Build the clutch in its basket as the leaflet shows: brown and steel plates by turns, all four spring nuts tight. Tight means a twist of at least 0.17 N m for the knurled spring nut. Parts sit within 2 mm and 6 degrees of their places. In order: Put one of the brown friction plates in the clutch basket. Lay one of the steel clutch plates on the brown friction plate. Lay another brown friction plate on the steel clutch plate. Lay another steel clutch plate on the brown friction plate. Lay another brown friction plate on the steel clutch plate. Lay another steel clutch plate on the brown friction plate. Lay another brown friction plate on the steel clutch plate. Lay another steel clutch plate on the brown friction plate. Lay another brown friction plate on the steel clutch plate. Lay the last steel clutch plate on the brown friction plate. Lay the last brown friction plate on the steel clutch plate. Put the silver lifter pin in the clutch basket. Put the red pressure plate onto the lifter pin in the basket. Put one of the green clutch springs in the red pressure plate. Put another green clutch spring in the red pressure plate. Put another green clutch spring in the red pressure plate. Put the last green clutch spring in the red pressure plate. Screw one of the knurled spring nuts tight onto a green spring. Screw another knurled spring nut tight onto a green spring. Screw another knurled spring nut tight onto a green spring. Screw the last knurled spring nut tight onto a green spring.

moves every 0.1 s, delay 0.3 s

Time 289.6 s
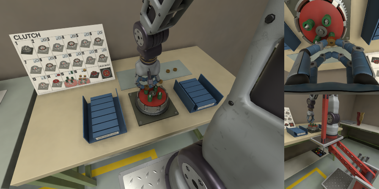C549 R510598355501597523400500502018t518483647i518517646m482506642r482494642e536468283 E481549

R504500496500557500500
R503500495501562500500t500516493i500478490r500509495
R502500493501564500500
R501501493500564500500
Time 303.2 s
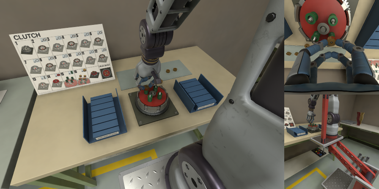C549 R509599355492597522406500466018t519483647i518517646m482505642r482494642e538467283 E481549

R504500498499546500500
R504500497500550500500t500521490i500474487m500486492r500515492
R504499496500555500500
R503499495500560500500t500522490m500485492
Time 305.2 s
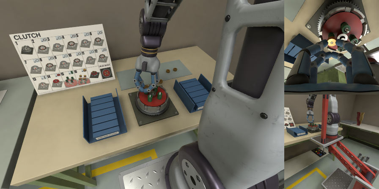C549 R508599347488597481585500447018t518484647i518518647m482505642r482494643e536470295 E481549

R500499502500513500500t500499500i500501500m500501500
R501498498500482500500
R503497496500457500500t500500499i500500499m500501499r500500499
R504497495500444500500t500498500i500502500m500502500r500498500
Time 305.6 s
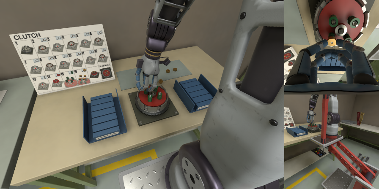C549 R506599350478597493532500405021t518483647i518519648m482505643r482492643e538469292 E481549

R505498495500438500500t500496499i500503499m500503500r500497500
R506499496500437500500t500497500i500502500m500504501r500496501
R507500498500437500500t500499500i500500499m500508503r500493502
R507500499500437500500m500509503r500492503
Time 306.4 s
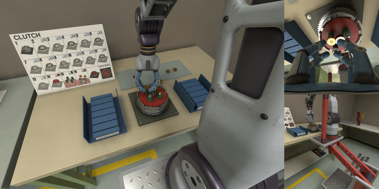C549 R511597347505597478597500524027t518479647i518522646m482515645r482484645e532471297 E481549

R503501506500438500500
R502500507500437499500
R500500506500437500500
R499500507500437500500
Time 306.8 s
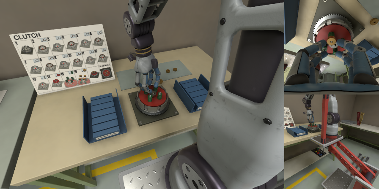C549 R514598349520597490543501590026t518479647i518521647m482520646r482480646e531471294 E481549

R497500506500437500500
R495500506501438500500
R495499505501442500500
R495500503500446500500
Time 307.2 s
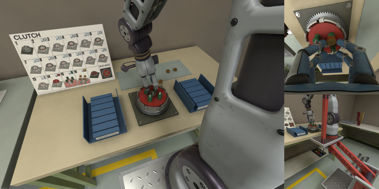C549 R514598353521597509458500591026t518479647i518521646m482520646r482479646e533469288 E481549

R495499502500450500500
R495500502500455500500
R496500501500458500500
R496500500500459500500
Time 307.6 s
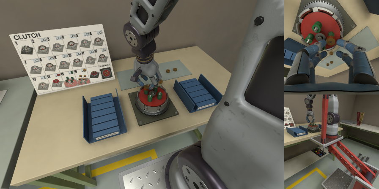C549 R511598355508597521406500533026t518479647i518521646m482520646r482479646e536468283 E481549

R496499499500460500500
R496500498500460500500
R496500498500460500500
R497501497500459500500
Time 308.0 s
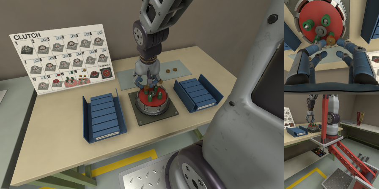C549 R509597355495597522403500476026t518479647i518521646m482520646r482479646e538467282 E481549

R496502497500458500500
R497502496500458500500t500502500i500498500m500499500r500502500
R497502497500459500500t500505500i500495500m500496500r500504500
R499503497500464500500t500505500r500504500
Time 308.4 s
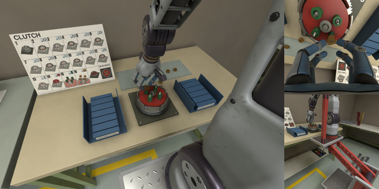C549 R507597354485597517426500433026t518479647i518521646m482520646r482479646e539467282 E481549

R499503498500478500500t500505500i500495500m500496500r500504500
Rt500502499i500497499m500499500r500501500
Rt500516493i500477490m500480491r500520491
R500500500500500500500t500527485i500462478m500466480r500534480
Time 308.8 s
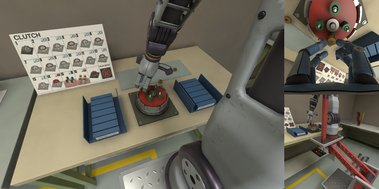C549 R506599352478597505476500403021t518482647i518519647m482517646r482483646e538468287 E481549

Rt500528484i500460476m500466479r500534479
R501500501500509500500t500527486i500462479m500476486r500524486
R502500502500523500500t500526487i500464480m500478488r500522488
R502500503500535500500t500525488i500464481m500479488r500521488
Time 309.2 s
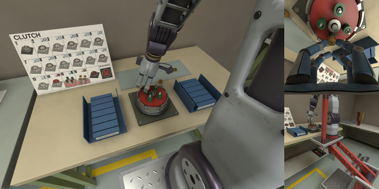C549 R506599352478597505479500402017t518484646i518517646m482505641r482495641e538468287 E481549

R503500503500540500500t501524488i500465481r500521488
R504500503500542500500t501523489i500466482m500481489r500520489
R504500503500541500500i500467484m500482490r500518490
R504500502500540500500t500522490i500468484
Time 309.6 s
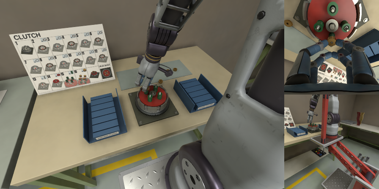C549 R507599353481597512448500415017t518484646i518517646m482505642r482495642e539468285 E481549

R504500501500539500500i500469485m500483491r500517491
R504500500500539500500t500521491m500484491
R504500500500539500500i500470486r500516492
R504500500500539500500t500521491i500471486m500485492r500515492
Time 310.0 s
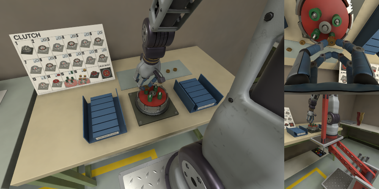C549 R509599355490597521410500456017t518484646i518517646m482505642r482495642e538467283 E481549

R505500499499541500500t500520491i500473487m500486492
R504500498499545500500m500487493r500514493
R504500498500549500500t501519492i500474489m500487494r500513494
R504500497500553500500i500475489m500488494
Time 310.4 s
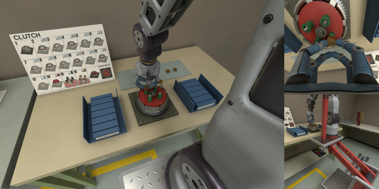C549 R510599355500597523400500502018t518484647i518517646m482505642r482495642e537468283 E481549

R504500495500558500500t501519492r500512494
R503500494500562500500i500476489m500488494
R501500493500564500500t500518493i500477490m500489495r500511495
R499500493500564500500t500517493m500490495r500510495
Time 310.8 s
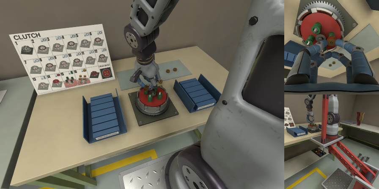C549 R513599354516597516429500570018t518483647i518517646m482505642r482495643e533469287 E481549

R497500493499564500500i500478490
R496500493500564501500t501516493i500479491m500491495r500509495
R495500494500564501500m500492496r500508496
R494500495500563500500
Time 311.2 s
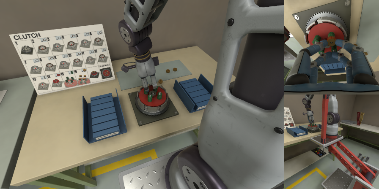C549 R514599350523597498508500600018t518483647i518517646m482506643r482494643e530471293 E481549

R493500497499563500500
R492500498500564501500i500477490m500491495r500509495
R492500499500564501500
R492500501500564501500t500516493i500476490m500490495r500510495
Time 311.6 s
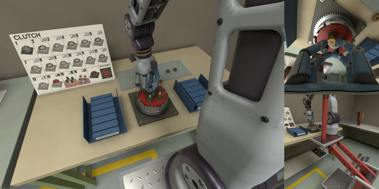C549 R513599347514597481582500557018t518484647i518518647m482506643r482494643e531472297 E481549

R493500502500563500500t500517493i500476489m500489495r500511495
R494500504500563500500i500475489
R495500505500563500500i500476490
R496500505500557500500t500508497i500488496m500495498r500505498
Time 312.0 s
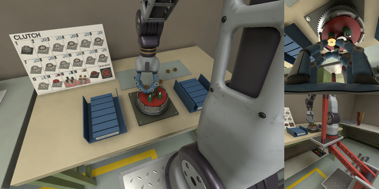C549 R509599347496597478599500483018t518484647i518518647m482506642r482494642e534471297 E481549

R497499505500548500500t501500500i500500501m500500499r500500499
R499499502500523500500t500499500i500501500m500501500r500499500
R501498499500491500500
R502498496500463500500t500500499i500501499m500501500r500499500
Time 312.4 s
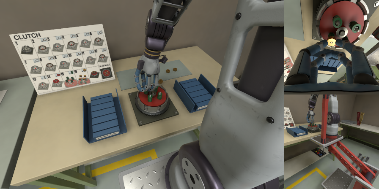C549 R506599349480597490545500411019t518483647i518518647m482506643r482494643e537469292 E481549

R503497495500447500500t500499500i500501500m500501500r500499500
R505498495500439500500t500497500i500503500m500503500r500497500
R506498497500437500500t500497500
R507499498500437500500t500499500i500501500m500507502r500493502
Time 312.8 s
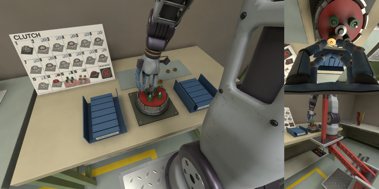C549 R507598349481597488553500415022t518481647i518520647m482507643r482493643e537470293 E481549

R507500499500437500500m500509503r500491503
R507500501500437500500m500509503r500491503
R506501503500437500500
R506501504500437500500m500504501r500496501
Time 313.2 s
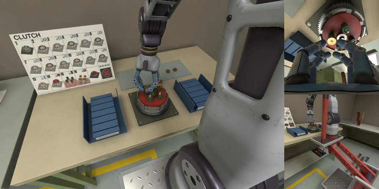C549 R510597347499597478600500496027t518479647i518522647m482512644r482488644e533471296 E481549

R505500505500437500500
R504500506500437500500
R502500507500437499500
R501500507500437500500
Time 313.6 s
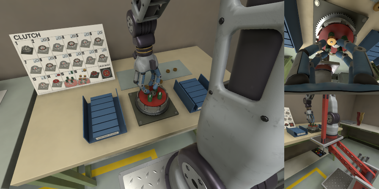C549 R513598348516597485567500574026t518479647i518521647m482520646r482481646e531471295 E481549

R500500506500437500500
R499500506500438500500
R496500506501438500500
R495500505500440500500
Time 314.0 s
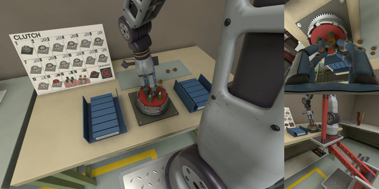C549 R514598352522597503485501599026t518479647i518521647m482520646r482480646e532470290 E481549

R495500503500444500500
R495500503500449500500
R495500502500454500500
R495500501500457500500
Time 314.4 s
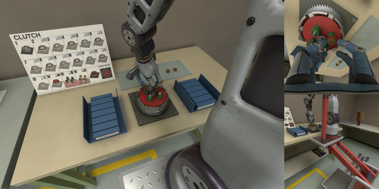C549 R512598354513597519416500554026t518479647i518521647m482520646r482480646e535468284 E481549

R495500500500459500500
R496500499500460500500
R496500499500460500500
R496500498500460500500
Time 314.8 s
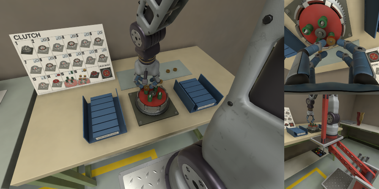C549 R510598355499597523400500493026t518479647i518521647m482520646r482480646e537467282 E481549

R496501498500459500500
R496501497500458500500
R497501496500458500500t500502500i500498500
R497502496500459500500t500505500i500495500m500496501r500504501
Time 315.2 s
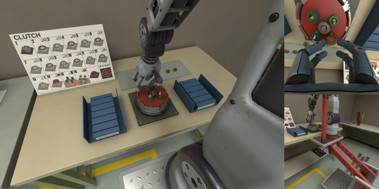C549 R508598354487597519418500442026t518479647i518521647m482520646r482480646e538467283 E481549

R498503496500461500500t500506500i500494500
R499503497500473501500t500503500i500494500m500495500r500505500
Rt500505498i500493498m500494498r500506498
Rt500518492i500475488m500477489r500523489
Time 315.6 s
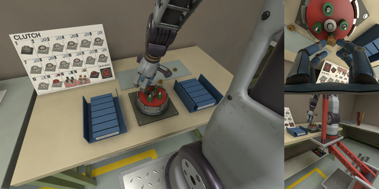C549 R506599352479597509463500407022t518482647i518519647m482519647r482481647e538468286 E481549

Rt500528486i500462478m500466480r500534480
Rt500525487i500466481m500474485r500526485
R501500500500506499500t500530483i500459474m500473482r500527482
R502500502500524499500t500535478i500453466m500467475r500533475
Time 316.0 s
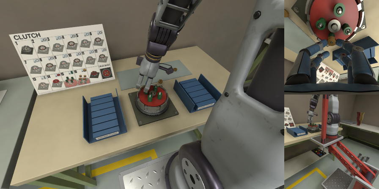C549 R506599352477597505479500402019t518483647i518518647m482511644r482489645e538468287 E481549

R502500504500539500500i500452465r500533474
R503499504500544500500
R503499503500542500500
R503500503500541500500m500467475
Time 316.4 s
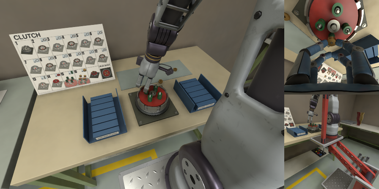C549 R506599353479597509460500409017t518484646i518517646m482505642r482495642e538468286 E481549

R504499502500540500500
R504499501500540500500
R504499501500539500500
R504499500500540500500
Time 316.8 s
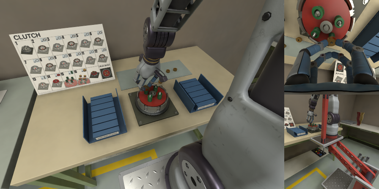C549 R508599354488597519416500446017t518484646i518517646m482505641r482495641e538468283 E481549

R504499500500541500500
R504499499500543500500
R504499498500546500500
R504499497500549500500
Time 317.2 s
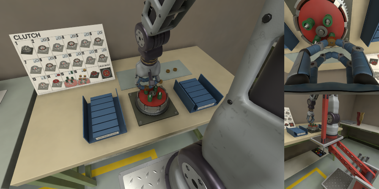C549 R510599355499597523400500497017t518484646i518517646m482505641r482495641e536468284 E481549

R504499496500553500500
R503499495500556500500
R502499494500558500500
R501499494500558500500
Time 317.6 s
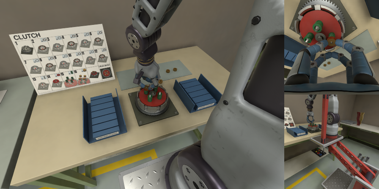C549 R513599354513597519418500557017t518484646i518517646m482505641r482495641e534469286 E481549

R500499495500551500500
R499499496500543501500
R498499496500538501500
R498499496500537501500
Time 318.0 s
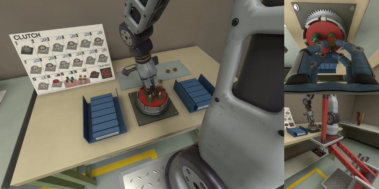C549 R514599351523597504483500599017t518484646i518517646m482505641r482495641e531470292 E481549

R497499497500536500500
R497499497500536500500
R497499498500536500500
R497499498500536501500
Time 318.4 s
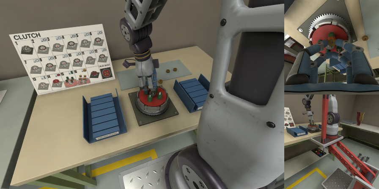C549 R514599349521597492535500594017t518484646i518517646m482505641r482495641e530471295 E481549

R496499499500536501500
R496499499500536500500
R497499500500529500500
R498499500500520500500
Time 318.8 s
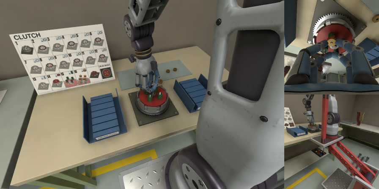C549 R513599348516597484571500571017t517484646i518517646m482505641r482495641e531472297 E481549

R498499501500514501500
R498499501500513501500
R498499501501513500500
R498499500501512500500
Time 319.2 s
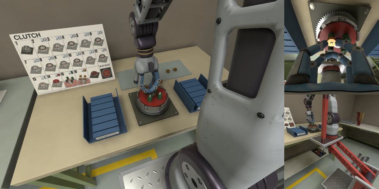C549 R512599347509597478593500536017t517484646i518517646m482505641r482495641e532472298 E481549

R498499500501512500500i499452465
R498499501500513501500t502534479i499452465
R498499501500513500500i498452465
R500500500500497500500i498452465
